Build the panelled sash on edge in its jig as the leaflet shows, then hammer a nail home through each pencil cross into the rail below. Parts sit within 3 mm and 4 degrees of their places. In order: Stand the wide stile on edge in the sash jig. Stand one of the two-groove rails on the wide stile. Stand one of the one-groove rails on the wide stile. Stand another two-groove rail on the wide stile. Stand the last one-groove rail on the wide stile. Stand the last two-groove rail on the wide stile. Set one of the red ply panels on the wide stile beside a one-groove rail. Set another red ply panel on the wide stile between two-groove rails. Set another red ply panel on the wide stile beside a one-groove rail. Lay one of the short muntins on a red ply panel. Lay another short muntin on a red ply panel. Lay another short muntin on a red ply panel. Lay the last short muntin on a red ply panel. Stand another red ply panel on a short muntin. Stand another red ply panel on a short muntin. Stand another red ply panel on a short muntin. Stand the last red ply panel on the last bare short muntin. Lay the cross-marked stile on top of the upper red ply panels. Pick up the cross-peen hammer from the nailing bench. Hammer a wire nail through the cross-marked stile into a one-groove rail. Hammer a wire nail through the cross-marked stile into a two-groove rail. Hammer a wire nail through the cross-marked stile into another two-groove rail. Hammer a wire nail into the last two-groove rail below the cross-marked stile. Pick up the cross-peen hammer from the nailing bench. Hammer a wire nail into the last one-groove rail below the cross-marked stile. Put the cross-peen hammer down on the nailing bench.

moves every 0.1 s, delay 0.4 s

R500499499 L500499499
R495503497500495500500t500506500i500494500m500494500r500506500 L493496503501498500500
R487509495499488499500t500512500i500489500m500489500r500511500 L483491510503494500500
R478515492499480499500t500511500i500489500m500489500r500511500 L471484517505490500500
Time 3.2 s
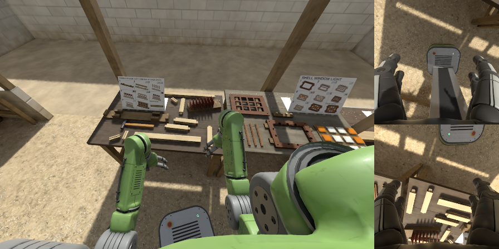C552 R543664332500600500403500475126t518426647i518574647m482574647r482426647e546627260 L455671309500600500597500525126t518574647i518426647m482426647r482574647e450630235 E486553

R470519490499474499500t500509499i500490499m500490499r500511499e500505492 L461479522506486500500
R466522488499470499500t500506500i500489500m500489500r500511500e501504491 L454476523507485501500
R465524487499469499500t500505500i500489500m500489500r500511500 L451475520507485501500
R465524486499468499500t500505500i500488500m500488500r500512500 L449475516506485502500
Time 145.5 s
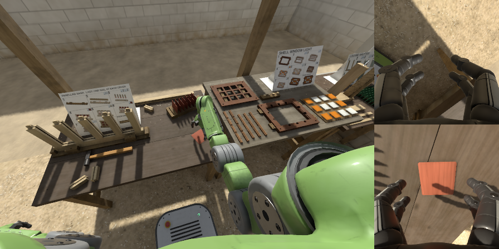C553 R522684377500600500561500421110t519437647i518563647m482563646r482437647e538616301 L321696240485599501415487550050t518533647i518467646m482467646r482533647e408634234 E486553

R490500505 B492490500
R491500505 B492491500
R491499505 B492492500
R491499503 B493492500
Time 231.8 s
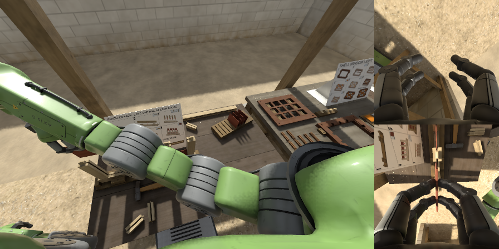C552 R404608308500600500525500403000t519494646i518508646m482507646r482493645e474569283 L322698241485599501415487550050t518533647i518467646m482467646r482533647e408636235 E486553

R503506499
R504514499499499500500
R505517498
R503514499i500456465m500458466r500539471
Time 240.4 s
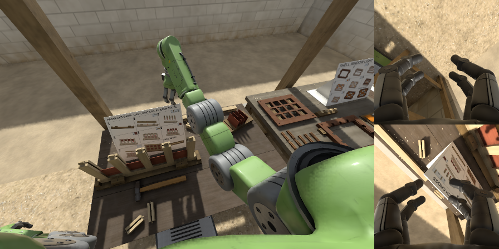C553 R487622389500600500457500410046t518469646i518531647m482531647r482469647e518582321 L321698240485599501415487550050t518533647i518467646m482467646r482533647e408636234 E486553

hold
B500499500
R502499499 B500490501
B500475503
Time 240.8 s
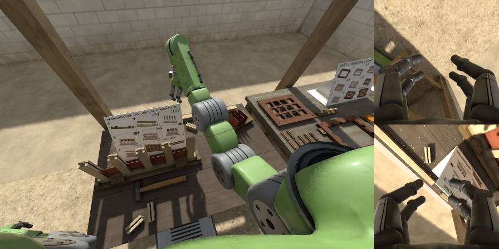C552 R491622391500600500455501411046t518469646i518531647m482531647r482469647e520582322 L321698240485599501415487550050t518533647i518467646m482467646r482533647e408636234 E486553

B501460505
B501453505
B501457504
B500470503
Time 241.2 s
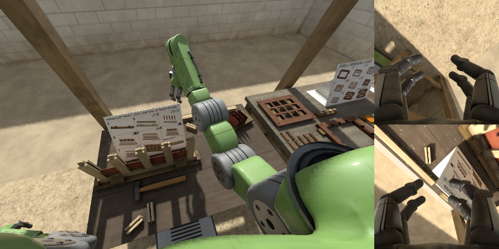C552 R493621391501600501455501411046t518469646i518531647m482531647r482469647e523582323 L323699241486599501415487550050t518533647i518467646m482467646r482533647e411636235 E486553

hold
hold
hold
hold
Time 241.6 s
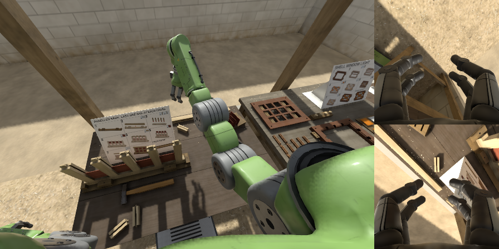C553 R490622391499600500455500411046t518469646i518531647m482531647r482469647e516582321 L319696240484599501415486551050t518533647i518467646m482467646r482533647e404636233 E486553

hold
hold
hold
hold
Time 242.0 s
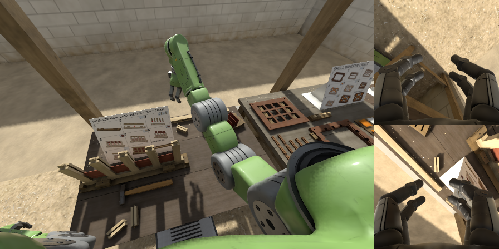C552 R492621391501600501455501411046t518469646i518531647m482531647r482469647e522582323 L322699241486599501415487550050t518533647i518467646m482467646r482533647e410636235 E486553

hold
hold
hold
R503502499 L502501500
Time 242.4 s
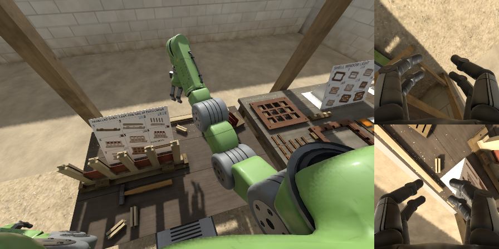C553 R491622391500600500455500411046t518469646i518531647m482531647r482469647e518582322 L321697240485599501415486550050t518533647i518467646m482467646r482533647e406636234 E486553

R504509500e500509501 L503507500e500509501
R503518499e499518501 L502516500e499517500
R501525499e499525501 L501524499e499522500
R500525499e499525501 L500526499e499521500
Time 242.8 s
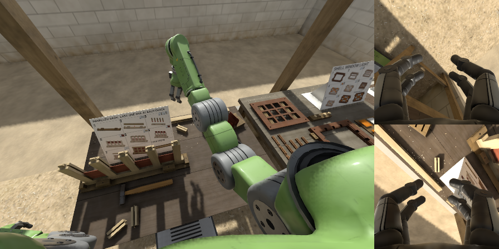C552 R492622391500600500455501411046t518469646i518531647m482531647r482469647e520582323 L321698240485599501415487550050t518533647i518467646m482467646r482533647e408636234 E486553

R500523499e499523501 L500524499e499521500
R501520498e500521501 L501520499e499522501
R502520499e500521501 L501519500e500522501
R502520499e500520501 L502519500e500522501
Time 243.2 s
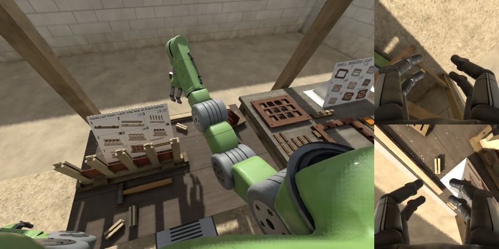C553 R491624391500600500455500411046t518469646i518531647m482531647r482469647e520583322 L321699240485599501415487551050t518533647i518467646m482467646r482533647e408636234 E486553

R502515499e499516501 L501514500e499521501
Re499509501 L501507499e499513500
R501500499
hold
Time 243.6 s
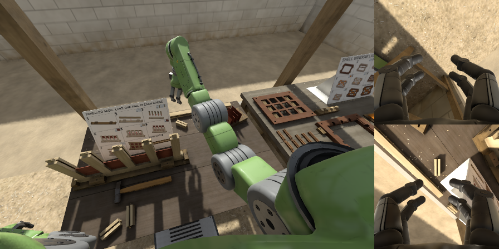C552 R491623391500600500455500411046t518469646i518531647m482531647r482469647e520583322 L321699240485599501415487550050t518533647i518467646m482467646r482533647e408636234 E486553

hold
hold
R503512501
R504526504
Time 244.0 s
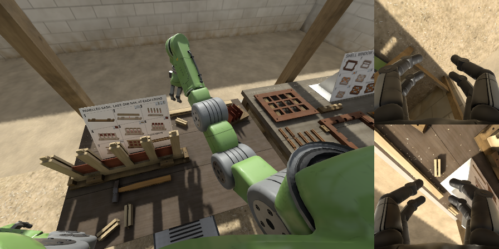C553 R491621391500600500455500411046t518469646i518531647m482531647r482469647e520582322 L321698240485599501415487550050t518533647i518467646m482467646r482533647e408636234 E486553

R506540506
R507546508
R508552508
R507552507500501501500
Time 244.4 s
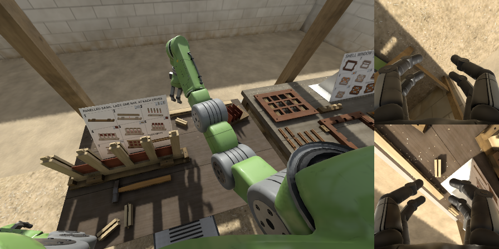C552 R492627392500600500455500411046t518469646i518531647m482531647r482469647e520585323 L321698240485599501415487550050t518533647i518467646m482467646r482533647e408636234 E486553

R503548501
R499541495
R494529487
R492515484
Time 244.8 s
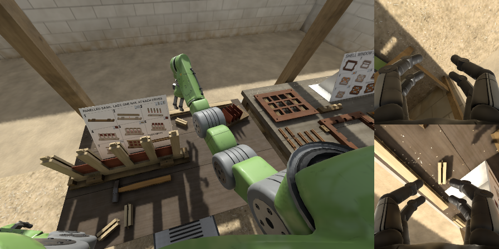C553 R494647395500600499454499411046t518469646i518531647m482531647r482469647e521596324 L321698240485599501415487550050t518533647i518467646m482467646r482533647e408636234 E486553

R494505488
hold
R501499499
hold
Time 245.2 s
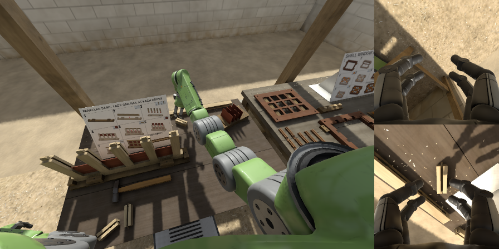C553 R492660392500600500454500411046t518469646i518531647m482531647r482469647e521605320 L321698240485599501415487550050t518533647i518467646m482467646r482533647e408636234 E486553

R502501499
R501511499
R500522498
R500526498
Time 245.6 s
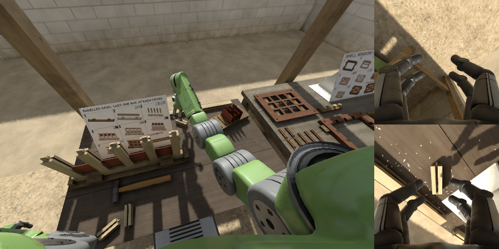C553 R492660391500600500454500411046t518469646i518531647m482531647r482469647e521606320 L321698240485599501415487550050t518533647i518467646m482467646r482533647e408636234 E486553

R501524499500499500500
R501522500
R502520499501500500500
R501512499
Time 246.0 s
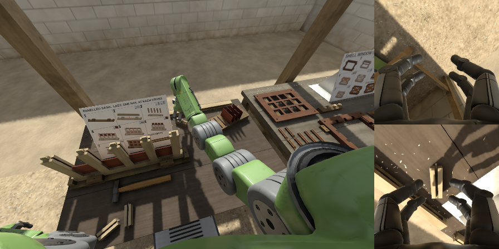C552 R491667390500600499454499411046t518469646i518531647m482531647r482469647e521608319 L321698240485599501415487550050t518533647i518467646m482467646r482533647e408636234 E486553

hold
hold
hold
Rt500504500i500495500m500495500r500505500
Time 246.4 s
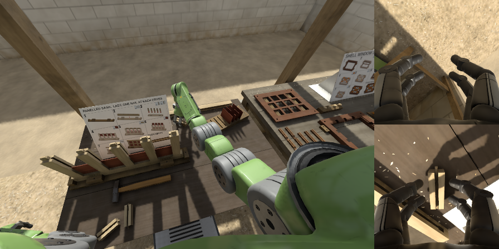C553 R492676390500600500454500411046t518469646i518531647m482531647r482469647e521610319 L321698240485599501415487550050t518533647i518467646m482467646r482533647e408636234 E486553

hold
Rt500504500i500495500m500495500r500505500
Rt500504500i500495500m500495500r500505500
Rt500504500i500495500m500495500r500505500
Rt500504500i500495500m500495500r500505500
Rt500504500i500495500m500495500r500505500
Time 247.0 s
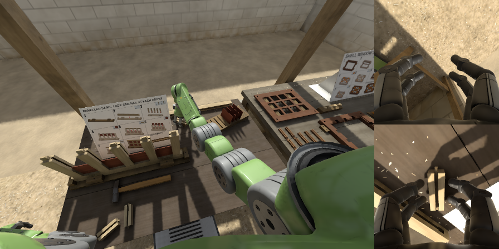C552 R491676390500600500454500411039t518472646i518527647m482527647r482473647e521610319 L321698240485599501415487550050t518533647i518467646m482467646r482533647e408636234 E486553

Rt500504500i500495500m500495500r500505500
Rt500504501i500495500m500499500r500501500
Rt500505499i500491497m500490497r500509497
Rt500517493i500474488m500472488r500527488
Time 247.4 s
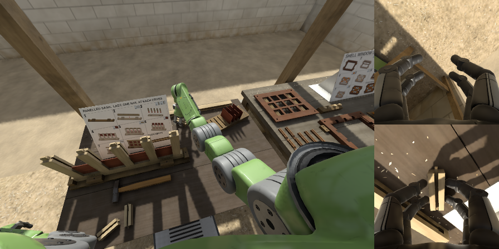C552 R491676390500600500454500411028t518477646i518522647m482522647r482478647e521610319 L321698240485599501415487550050t518533647i518467646m482467646r482533647e408636234 E486553

Rt500529484i500459475m500458475r500541475
Rt500531482i500457472m500456471r500545471
Rt500530483r500544472
Rt500529484r500543473
hold
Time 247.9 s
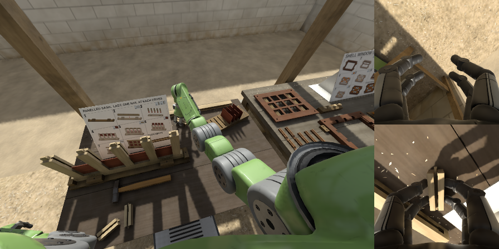C552 R491676390500600500454500411022t518480646i518519646m482519646r482481646e521610319 L321698240485599501415487550050t518533647i518467646m482467646r482533647e408636234 E486553

hold
R502486498
R502472497502500500500
R505460492507500499500
R507455484511501499500
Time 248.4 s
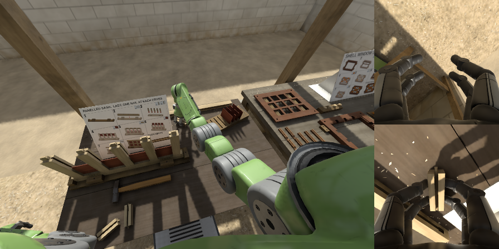C552 R491676390500600500454500411021t519482645i518519646m482519646r482482646e521610319 L321698240485599501415487550050t518533647i518467646m482467646r482533647e408636234 E486553

R510449477516502499500
R511445474519502498500
R511445473519501498500
R509445474518501498500
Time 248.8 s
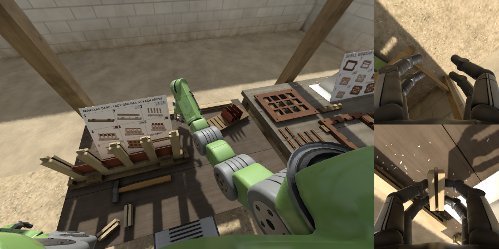C553 R493661388501600509454508412021t519482645i518519646m482518646r482481646e523614312 L321698240485599501415487550050t518533647i518467646m482467646r482533647e408636234 E486553

R502447473514501501500
R491450471509500504500
R476459470499498509500e496477491 Le500501500
R462470471490496512500e494465498 Le499501500
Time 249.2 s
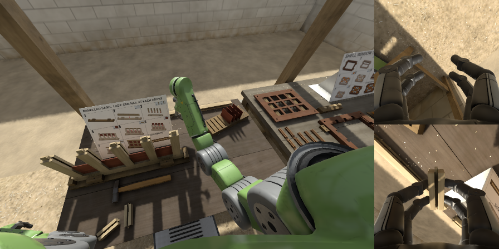C552 R497639378502593536453533418021t519482645i518519646m482518646r482481646e526620297 L321698241485599501415487550050t518533647i518467646m482467646r482533647e408636235 E486553

R453478474484494513500e491459504 Le499501500
R449481477483492512500e489458508 Le498500500
R446480479484488508500e483456510 Le498500500
R445478482487484503500e477453512 Le498500500
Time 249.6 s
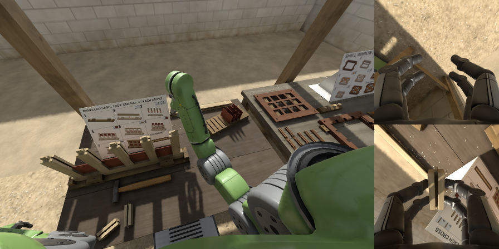C552 R487622367491592538451529418021t519482645i518519646m482518646r482481646e525612292 L321698241485599501415487550050t518533647i518467646m482467646r482533647e407636235 E486553

R445476485492480497500e469449513 Le500501500
R445474487496477493500e463447513 Le501501500
R444473488497475491500
R444473489498475490500e452450515 Le498499500
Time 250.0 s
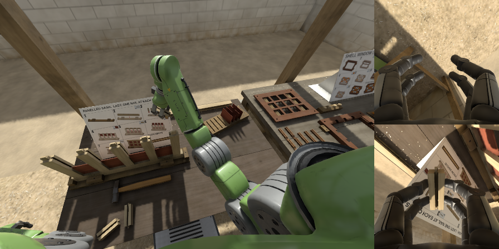C552 R465615358478596515463506407021t519482645i518519646m482518646r482481646e518594296 L321698241485599501415487551050t518533647i518467646m482467646r482533647e407636235 E486553

R449474490499477491500e452458513 Le499499501
R454476491500478492500e455463511 Le498499500
R462480492500482494500e462466507 Le498499500
R470484493500486495500
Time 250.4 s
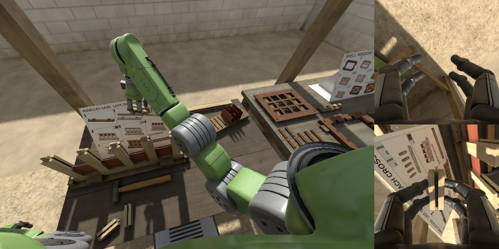C552 R446606354487599504491502400021t519482645i518519646m482518646r482481646e506578300 L321698240485599501415487551050t518533647i518467646m482467646r482533647e408636234 E486553

R482489494500491498500
hold
hold
hold
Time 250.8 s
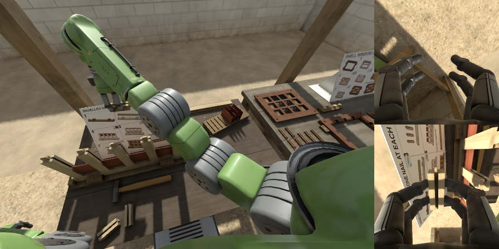C552 R427597350500600499521499402021t519482645i518519646m482518646r482481646e486557305 L322698240485599501415487550050t518533647i518467646m482467646r482533647e408637234 E486553

hold
R501499499 B495498500
B482495499
B466491499
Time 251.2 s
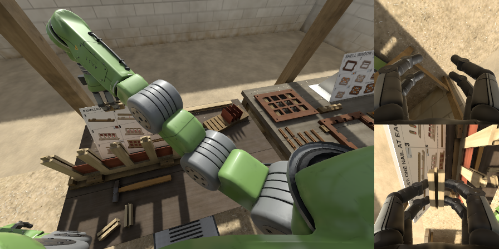C552 R425596350500600499525500403021t519482645i518519646m482518646r482481646e484555305 L322698240485599501415487550050t518533647i518467646m482467646r482533647e408637234 E486553

L503496496 B453489498
B445487498
B444486498
B448487499
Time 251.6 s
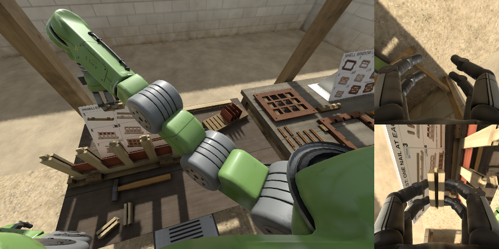C553 R425597349500600499525499403021t519482645i518519646m482518646r482481646e486555302 L323698239486599500415487551050t518533647i518467646m482467646r482533647e410636231 E486553

B458489499
B472493499
hold
hold
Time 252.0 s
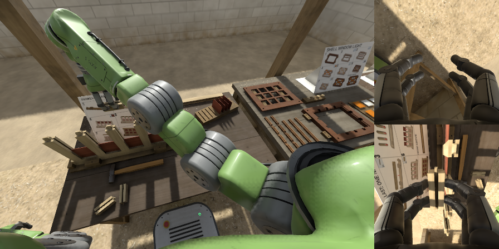C552 R424595350499600500525500403021t519482645i518519646m482518646r482481646e483555307 L321697241485599502415486550050t518533647i518467646m482467646r482533647e407637236 E486553

hold
hold
hold
hold
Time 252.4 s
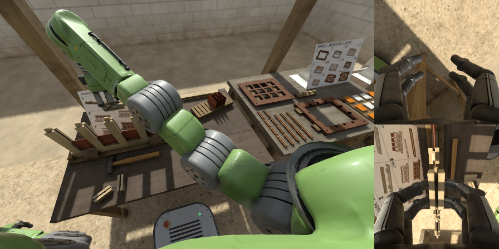C552 R424596350499600500525500403021t519482645i518519646m482518646r482481646e483555306 L321698241485599501415486550050t518533647i518467646m482467646r482533647e407636236 E486553

hold
Ri500456472r500543474
hold
hold
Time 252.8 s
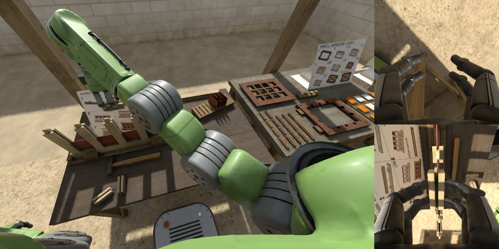C553 R425596350499600500525500403021t519482645i518519646m482518646r482481646e484555304 L322698240485599501415487551050t518533647i518467646m482467646r482533647e408636234 E486553

R502501498
R503510496
R504520495
R504524496
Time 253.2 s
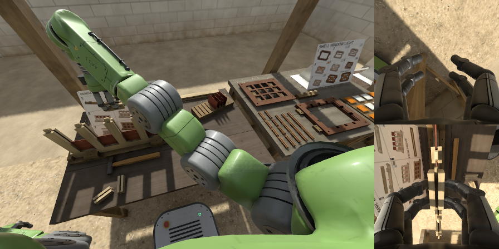C553 R425596350499600500525500403021t519482645i518519646m482518646r482481646e484555305 L322698240485599501415487551050t518533647i518467646m482467646r482533647e408636234 E486553

R503521497
R502513498
hold
hold
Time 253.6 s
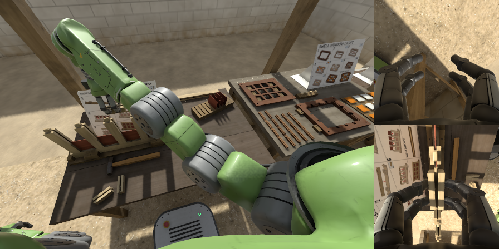C552 R425603349499600500525500403021t519482645i518519646m482518646r482481646e485562304 L321698240485599501415487550050t518533647i518467646m482467646r482533647e408637235 E486553

hold
R503503500499499503500
R503508502498499506500
R504511502498499507500
R504509500499500506500
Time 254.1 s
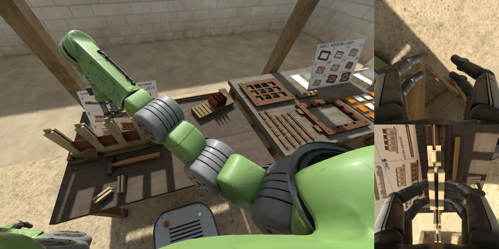C552 R425606349499600500525500403021t519482645i518519646m482518646r482481646e485565304 L321698240485599501415487550050t518533647i518467646m482467646r482533647e408636234 E486553

R503508499499500503500
R502506499
R502504499
R503503499
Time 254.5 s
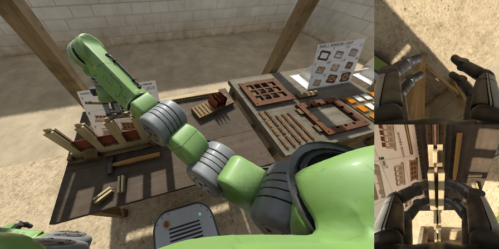C552 R425610349492600497526500403021t519482645i518519646m482518646r482481646e488573305 L321698240485599501415487550050t518533647i518467646m482467646r482533647e408637234 E486553

R503501499
R503501499
R502502499
R501504499501500499500
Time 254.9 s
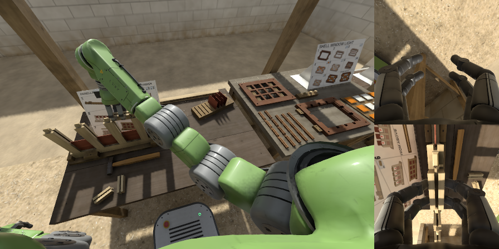C552 R426612350491599497526499403021t519482645i518519646m482518646r482481646e488575305 L321698240485599501415487550050t518533647i518467646m482467646r482533647e408636234 E486553

R500505499501500497500
R500506498501500495500
R500507498502500495500
R500508498502500496500
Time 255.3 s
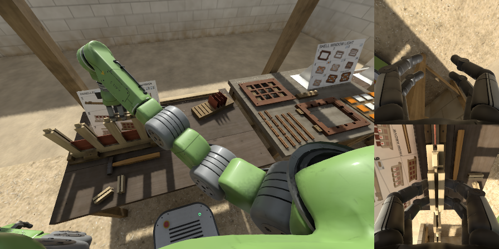C552 R426613350491600497526499403021t519482645i518519646m482518646r482481646e488576305 L321698240485599501415487550050t518533647i518467646m482467646r482533647e408636234 E486553

R501504499501500497500
hold
hold
hold
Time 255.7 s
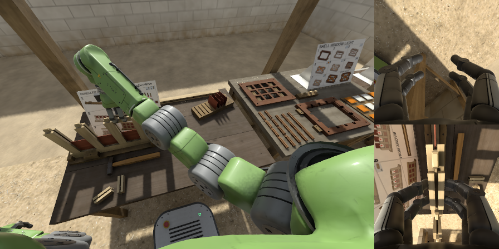C552 R426616349496600498526499403021t519482645i518519646m482518646r482481646e487575304 L321698240485599501415487550050t518533647i518467646m482467646r482533647e408636234 E486553

R501512499
R501526499
R502536499
R502536499
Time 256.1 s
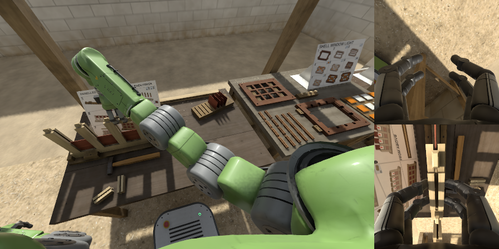C552 R425617350499600499526499403021t519482645i518519646m482518646r482481646e485574304 L321698240485599501415487550050t518533647i518467646m482467646r482533647e408637234 E486553

R502531499
R502523499
R501517499
R502514499
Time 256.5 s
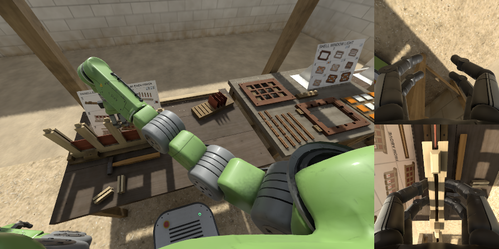C552 R425628350499600499526499403021t519482645i518519646m482518646r482481646e486583304 L321698240485599501415487550050t518533647i518467646m482467646r482533647e408636234 E486553

R502508498i500456471r500542475
R502502499
hold
hold
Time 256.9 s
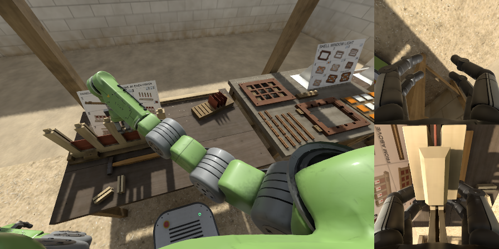C552 R425638350499600499526499403021t519482645i518519646m482518646r482481646e486589303 L321698240485599501415487550050t518533647i518467646m482467646r482533647e408637234 E486553

Rt500516493i500475489m500475489r500524490
Rt500501500i500499500m500499500r500501500
Rt500499500i500501500m500501500r500499500
Rt500499500i500501500m500501500r500499500
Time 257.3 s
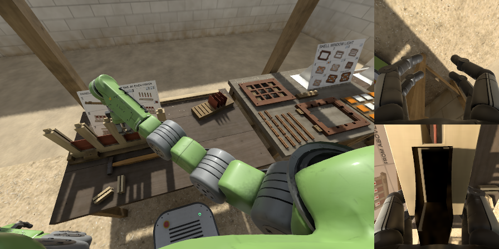C552 R425639350499600499526499403022t519481645i518519646m482519646r482481646e487589303 L321698240485599501415487550050t518533647i518467646m482467646r482533647e408637234 E486553

Rt500499500i500501500m500501500r500499500
Rt500498500i500502500m500502500r500498500
Rt500492500i500508500m500508500r500493500
Rt500492500r500493500
Rt500495500
Ri500502500
hold
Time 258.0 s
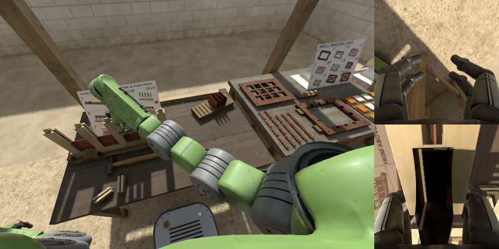C552 R425639350499600499526499403032t519476646i518524647m482523647r482476646e487589303 L321698240485599501415487550050t518533647i518467646m482467646r482533647e408636234 E486553

Rt500500501
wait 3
R501483499t500498500i500502500m500502500r500498500
R501466499
R501450499
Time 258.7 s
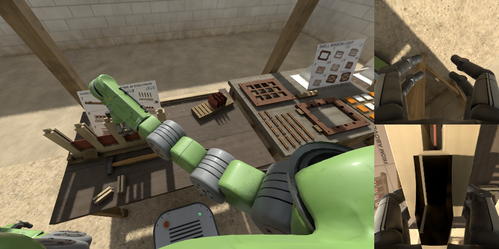C552 R425639350499600499526499403042t519471647i518529647m482529647r482471646e487589303 L321698240485599501415487550050t518533647i518467646m482467646r482533647e408636234 E486553

R502446498
R502441497
R503446492
R505469473499498500500
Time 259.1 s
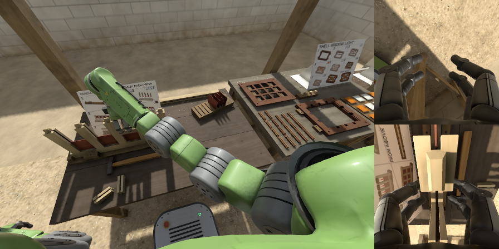C552 R425628350499600499526500403045t519469647i518530647m482531647r482470646e486583304 L321698240485599501415487550050t518533647i518467646m482467646r482533647e408636234 E486553

R507496453499496500500
R507518443500495499500
R504528443500493499500
R499541450500490499500
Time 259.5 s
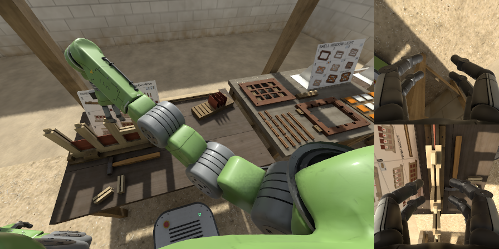C552 R426608345498600499527500404046t519469647i518531647m482531647r482469646e486569302 L321698240485599501415487550050t518533647i518467646m482467646r482533647e408636234 E486553

R496551459499488499500e505536476
R496556463499487499500e506533479
R498555462500487499500e507535478 Le499501500
R502553461500487500500
